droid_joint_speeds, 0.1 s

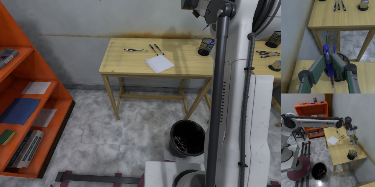R joints 0 49 101 -51 81 -97, 909 -197 969, 15 -77 -62, -98 -20 0, 12. Torso joints 131. Base. Camera 55 204 1300, 61 3 -79, 5 -100 0

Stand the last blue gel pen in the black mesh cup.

[0.07, -0.07, 0.25, -0.56, -0.12, 0.02, 1.00, 0.000, 0.000, 0.000, 0.00]
